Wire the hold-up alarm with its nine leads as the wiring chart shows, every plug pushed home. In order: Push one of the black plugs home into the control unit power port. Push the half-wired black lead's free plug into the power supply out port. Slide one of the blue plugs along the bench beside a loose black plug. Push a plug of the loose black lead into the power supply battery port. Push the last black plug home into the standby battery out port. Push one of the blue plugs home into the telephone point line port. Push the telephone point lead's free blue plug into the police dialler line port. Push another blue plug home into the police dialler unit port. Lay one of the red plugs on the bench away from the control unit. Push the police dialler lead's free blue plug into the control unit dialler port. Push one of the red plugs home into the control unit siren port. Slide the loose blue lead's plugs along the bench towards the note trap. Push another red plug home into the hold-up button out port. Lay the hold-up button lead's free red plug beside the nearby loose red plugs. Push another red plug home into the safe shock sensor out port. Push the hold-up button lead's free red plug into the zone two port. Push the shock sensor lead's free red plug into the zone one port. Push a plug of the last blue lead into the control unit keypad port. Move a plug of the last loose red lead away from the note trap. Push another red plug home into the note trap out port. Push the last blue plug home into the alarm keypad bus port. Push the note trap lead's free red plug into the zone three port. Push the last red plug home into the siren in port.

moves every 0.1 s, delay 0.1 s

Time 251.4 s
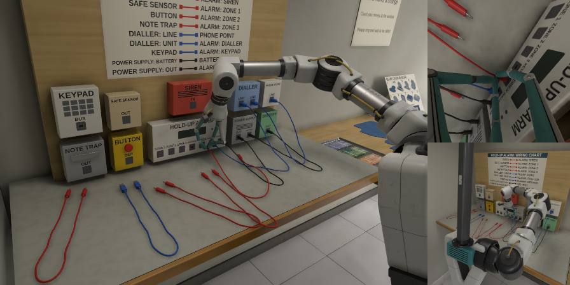C523 R497612511482594528447467578013t500481667i507492697m493492696e599538502

R495500511
R496499510
R496498510
R495497508
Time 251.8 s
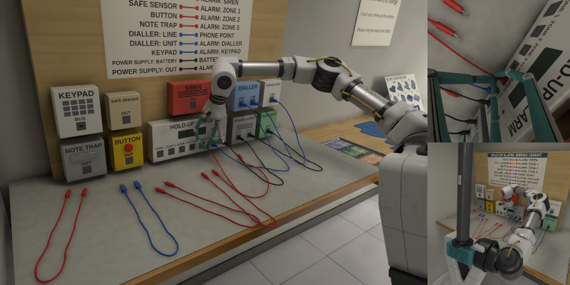C523 R497612512482595527447467578017t500481667i506489696m493489694e598539502

hold
R496498506
R500499500
R506499493
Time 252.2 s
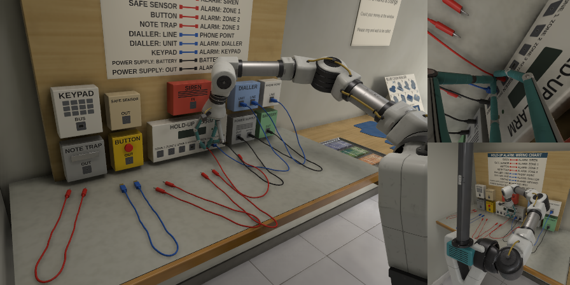C523 R497612512482594528447467578017t500481667i506490696m493489694e599539502

R509501488e507493502
R510501487
R508501489
R505500492i493502499m508503498
